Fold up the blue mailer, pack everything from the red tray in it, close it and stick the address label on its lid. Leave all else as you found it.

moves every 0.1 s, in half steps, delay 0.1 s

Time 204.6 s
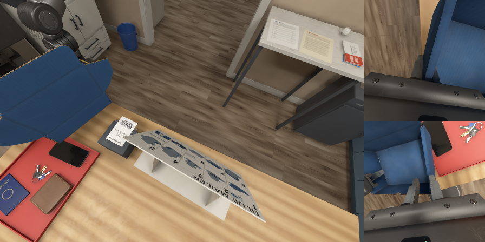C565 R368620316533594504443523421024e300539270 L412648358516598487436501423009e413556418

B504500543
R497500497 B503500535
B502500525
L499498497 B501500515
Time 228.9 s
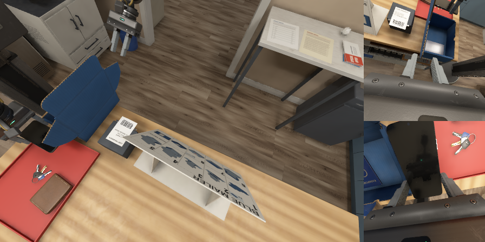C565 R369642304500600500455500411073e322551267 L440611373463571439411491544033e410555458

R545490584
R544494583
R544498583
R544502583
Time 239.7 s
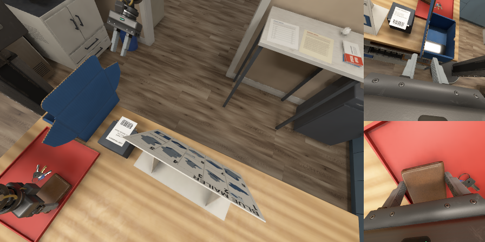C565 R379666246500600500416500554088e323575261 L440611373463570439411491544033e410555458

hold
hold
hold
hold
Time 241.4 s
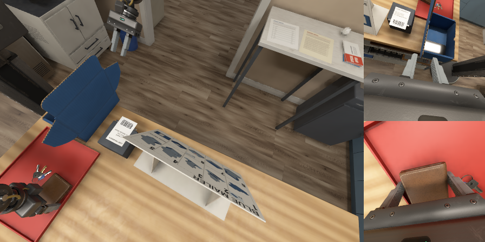C565 R379668246500600500416500554093e323577261 L440611373463570439411491544033e410555458

R498500499500500500494
hold
R500500500500500500494
hold
hold
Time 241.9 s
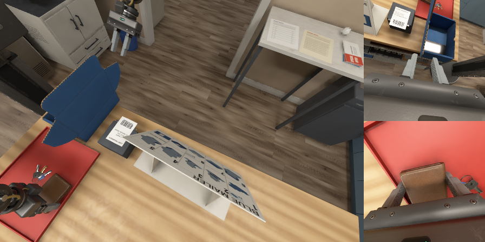C565 R379668246500600500416500554088e323577261 L440611373463570439411491544033e410555458

R497482503500500500504
R492462510
R483440525e469450485
R471428544500496500500
R463426558
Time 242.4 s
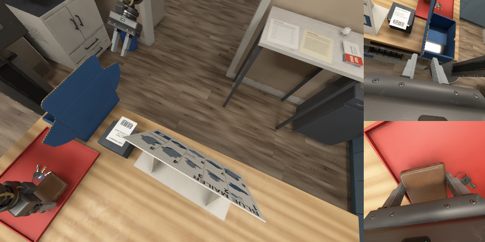C565 R378662248500600500416500554088e321572259 L441611373463570439411491544033e410555458

R461430564502494501500
R463440569502494501500e466444493
R471448575502492501500
R486462585502492501500
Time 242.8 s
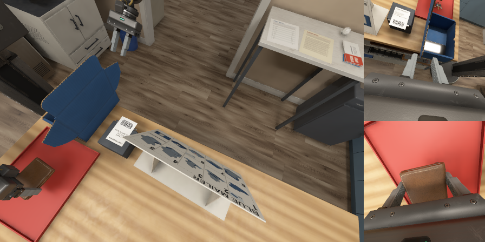C565 R371649259500600499414501551088e312562256 L440611373463570439411491544033e410556458

R500474593502492501500e516476520
R510480597
R516482598500494500500e538464539
R521484595500494500500
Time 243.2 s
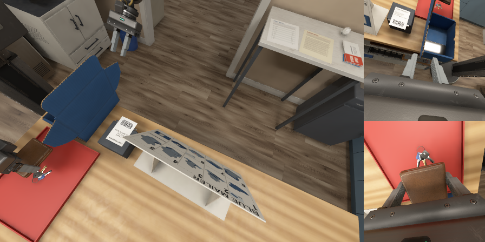C565 R370643276500600500412500547088e314555259 L440611373463570439411491544033e410556458

R526490595502494501500e548476550
R533494594
R541498589
R544500587
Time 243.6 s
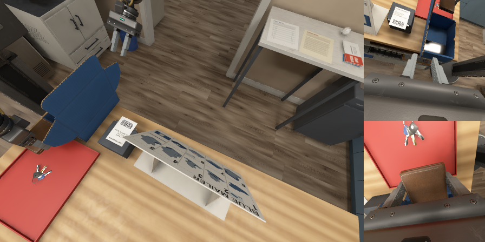C565 R374641295500600500410500544088e323551268 L440611373463570439411491544033e410556458

R542504587
R541504589
R541508584
R532516563
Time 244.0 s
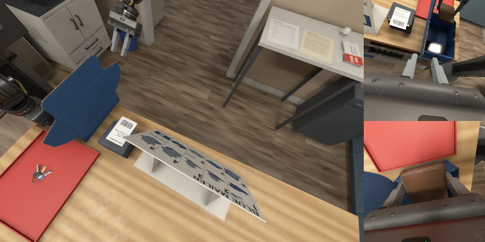C565 R383641312500600500410500544088e334552280 L440611373463571439411491544033e410555458

R521526539e529514534
R511520515
R503508503
hold
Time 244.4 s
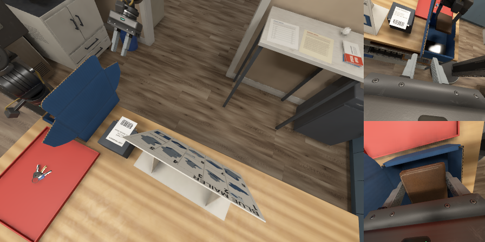C565 R388645321500600500410500544088e340554287 L441611373463570439411491544033e410555458

hold
hold
R500510500
R498524499
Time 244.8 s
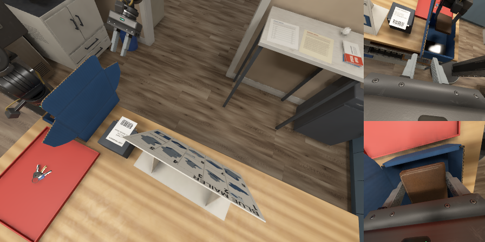C565 R388645321500600500410500544088e340555287 L440611373463570439411491544033e410555458

R497540497
R497548497
R499554497
R500556500
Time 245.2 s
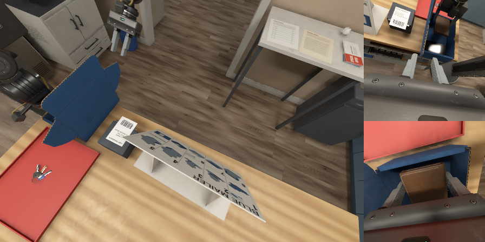C565 R387652321500600500410500544088e341559287 L440611373463570439411491544033e410555458

R502556501
R502554501
R500544500
R498534499
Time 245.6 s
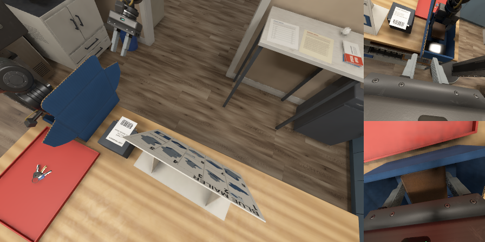C565 R388663321500600500410500544088e344567287 L440611373463570439411491544033e410555458

R500516500
R500506500
hold
hold
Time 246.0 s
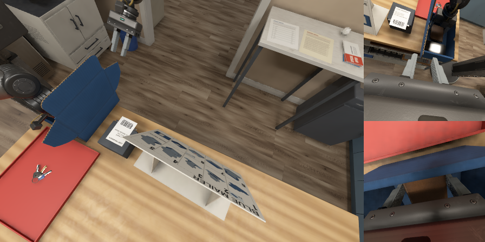C565 R388667321500600500410500544088e344570287 L440611373463570439411491544033e410555458

R498500499500500500514
hold
hold
hold
hold
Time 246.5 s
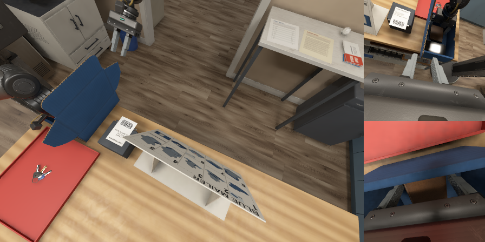C565 R387667320500600500410500544102e344570287 L440611373463570439411491544033e410555458

hold
R500480500
R498458499e495464502
R498430499
R497414497500500500496
R492404484
